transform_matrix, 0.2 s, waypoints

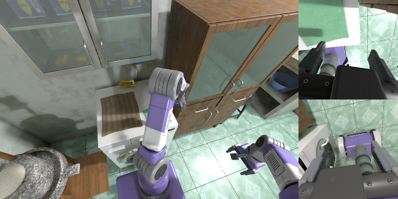R 450 77 183, 0 0 -100, 0 -100 0, 94. L 292 477 141, -2 0 -100, 95 -31 -2, 94. Camera -9 72 862, 18 59 -79, 96 -29 0
right matrix: 1.000 0.000 0.000 0.450 0.000 -1.000 0.000 0.077 0.000 0.000 -1.000 0.183; gripper: 0.094
left matrix: 0.313 0.949 -0.023 0.292 0.950 -0.313 0.003 0.477 -0.005 -0.023 -1.000 0.141; gripper: 0.094

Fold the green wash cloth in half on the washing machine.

left matrix: 0.161 0.987 -0.032 0.282 0.987 -0.161 0.001 0.482 -0.004 -0.032 -0.999 0.129
